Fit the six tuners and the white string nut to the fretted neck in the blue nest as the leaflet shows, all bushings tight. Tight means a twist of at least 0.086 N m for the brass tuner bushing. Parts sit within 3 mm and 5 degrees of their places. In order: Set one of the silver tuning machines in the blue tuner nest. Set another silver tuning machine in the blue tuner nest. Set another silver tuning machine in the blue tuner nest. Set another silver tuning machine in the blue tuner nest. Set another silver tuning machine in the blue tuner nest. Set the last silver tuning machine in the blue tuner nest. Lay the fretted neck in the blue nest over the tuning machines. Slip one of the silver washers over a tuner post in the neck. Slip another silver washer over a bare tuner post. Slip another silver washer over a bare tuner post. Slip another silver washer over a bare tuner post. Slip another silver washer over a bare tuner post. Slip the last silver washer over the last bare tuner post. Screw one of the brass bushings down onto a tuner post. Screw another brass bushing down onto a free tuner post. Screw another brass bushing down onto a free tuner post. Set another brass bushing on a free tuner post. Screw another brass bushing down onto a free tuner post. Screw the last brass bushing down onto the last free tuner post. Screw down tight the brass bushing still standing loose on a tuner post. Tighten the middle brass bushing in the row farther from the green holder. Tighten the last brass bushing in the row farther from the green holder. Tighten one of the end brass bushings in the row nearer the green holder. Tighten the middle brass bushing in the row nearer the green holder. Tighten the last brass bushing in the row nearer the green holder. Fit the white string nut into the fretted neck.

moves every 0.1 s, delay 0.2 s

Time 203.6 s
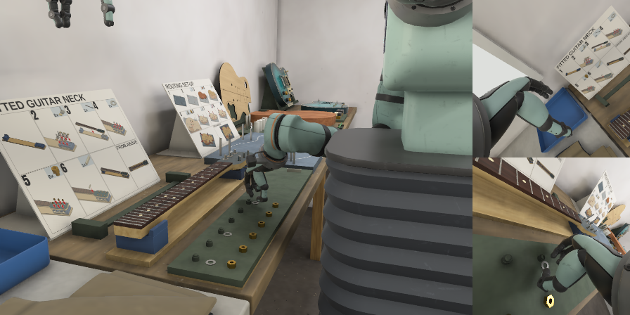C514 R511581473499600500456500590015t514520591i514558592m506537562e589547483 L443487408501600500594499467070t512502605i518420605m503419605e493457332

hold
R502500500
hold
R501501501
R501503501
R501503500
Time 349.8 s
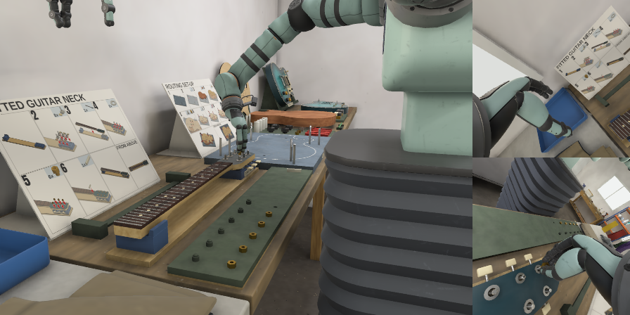C514 R502563530500600500520499402007t513529605i520547605m506549606e547469545 L443486408501600500594499467070t512502605i518420605m503419605e493457332

R501501499
R501501500
R501501500
hold
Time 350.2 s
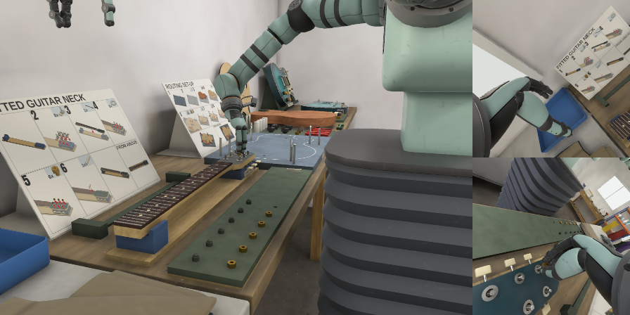C514 R502564530500600500520499402007t513529605i520547605m506549606e547470545 L443486408501600500594499467070t512502605i518420605m503419605e493457332

hold
hold
R501500499
R501501499
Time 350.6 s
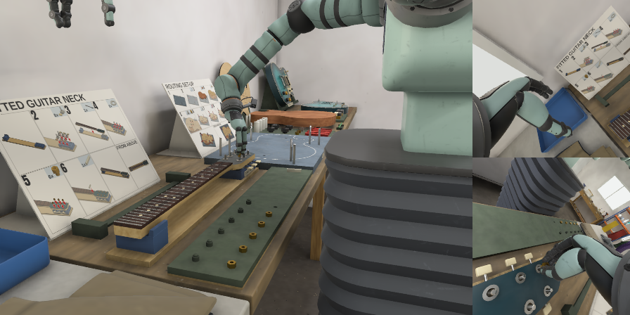C514 R502564530500600499520499402006t513529605i520547605m506549606e547470545 L443486408501600500594499467070t512502605i518420605m503419605e493457332

R501502499
R501503499
R501503499
R501502499
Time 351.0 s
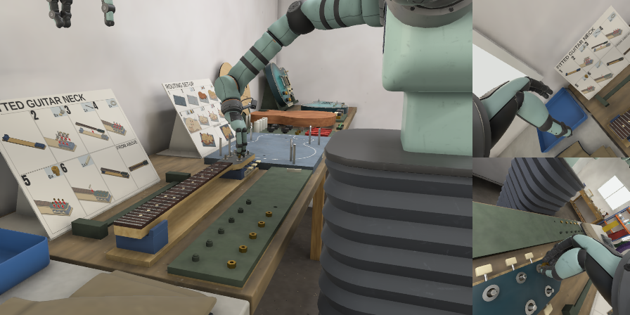C514 R502566530501600500520499402006t513529605i520547605m506549606e547471544 L443486408501600500594499467070t512502605i518420605m503419605e493457332

R501502500t498507498
R501502500
hold
R501500499
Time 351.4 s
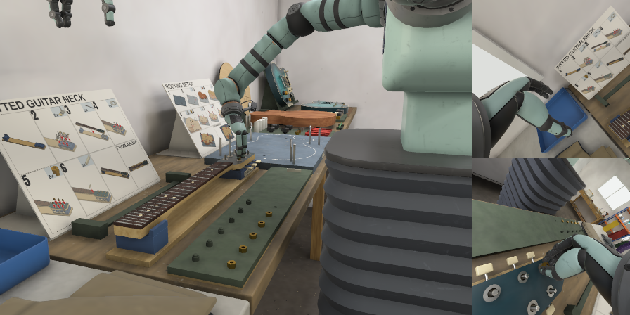C514 R502567530500600499520499402006t513529605i520547605m506549606e546473544 L443486409501600500594499467070t512502605i518420605m503419605e493457332

Rt499509497m499494497
R501501500t499510497i500497499
hold
hold
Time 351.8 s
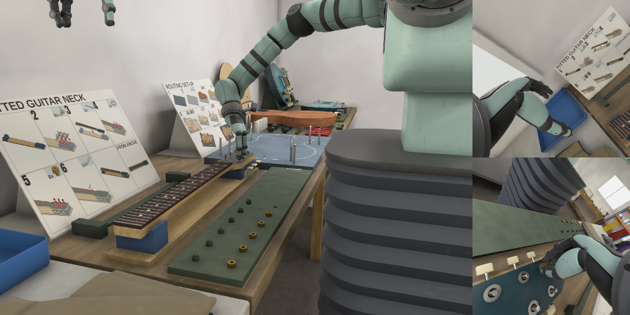C514 R502567530500600500520499402006t513529605i520547605m505549605e546473544 L443486408501600500594499467070t512502605i518420605m503419605e493457332

R501500499500509500500
R501500499500518500500
R502500499500525500500
R501499499500531500500
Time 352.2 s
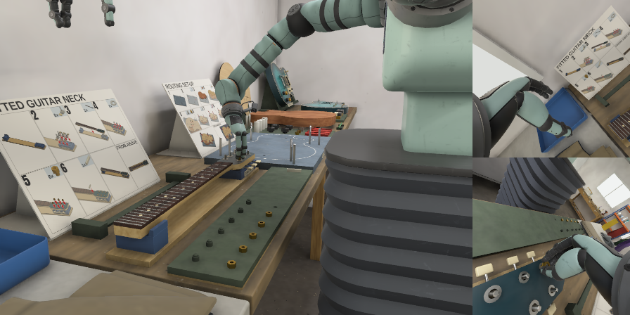C514 R502568530500600500510500401005t513529605i521546605m505548605e549472546 L443487408501600500594499467070t512502605i518420605m503419605e493457332

R501499499500533501500
R501499499500533501500
R501498499499533500500
R501498499499533500500t502510497
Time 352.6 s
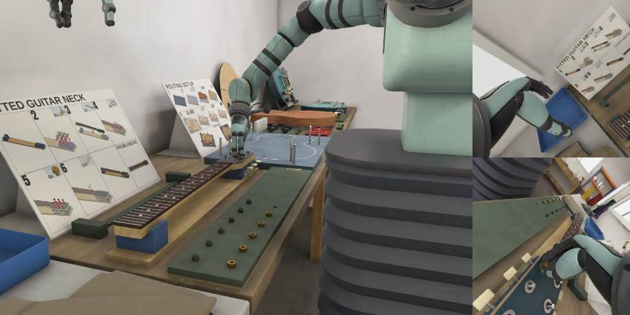C514 R502568530500600500459500409005t511530604i521546605m505548605e558469552 L443486409501600500594499467070t512502605i518420605m503419605e493457332

R501498499500532501500
R501498499500532501500
R501498499500532500500
R501498500500531500500
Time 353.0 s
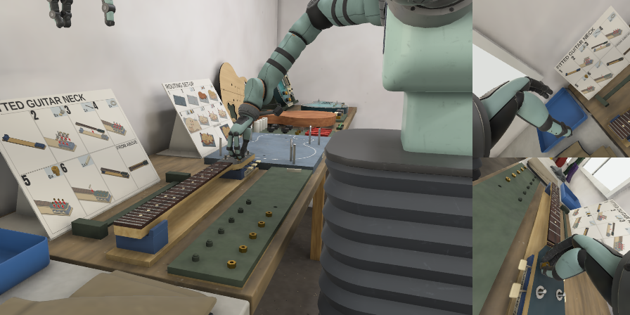C514 R502568530500600499424499435005t512530604i521546605m505548605e564466555 L443486409501600500594499467070t512502605i518420605m503419605e493457332

R500499499500527501500t501509497i498496499
R500499500500521501500
R501499500501511500500
R501499499501503500500
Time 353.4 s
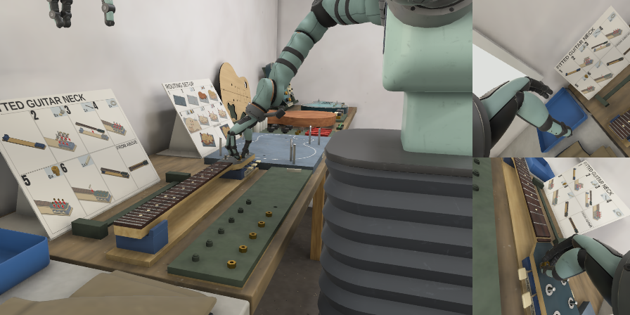C514 R502568530500600499403499475005t512530604i521547605m505548605e567466556 L443486408501600500594499467070t512502605i518420605m503419605e493457332

hold
hold
R501498500
hold
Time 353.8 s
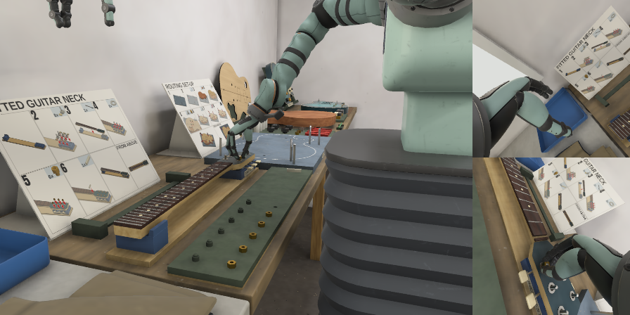C514 R502568530500600500402500481005t513530604i520547606m505548605e567466556 L443486409501600500594499467070t512502605i518420605m503419605e493458332

R500498499
R500498499
hold
hold
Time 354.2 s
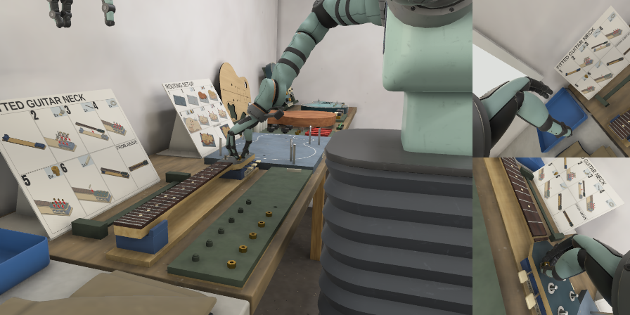C514 R502568530500600500402499481005t513530604i520547606m505548605e567466556 L443486408501600500594499467070t512502605i518420605m503419605e493457332

Ri499495497m500496498
hold
R500499499
R500500499
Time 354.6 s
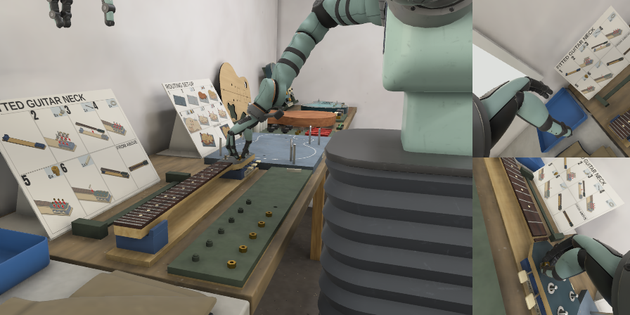C514 R502568530500600500402499481005t513530604i520547605m505548605e567466556 L443486409501600500594499467070t512502605i518420605m503419605e493457332

hold
R501500500
hold
hold
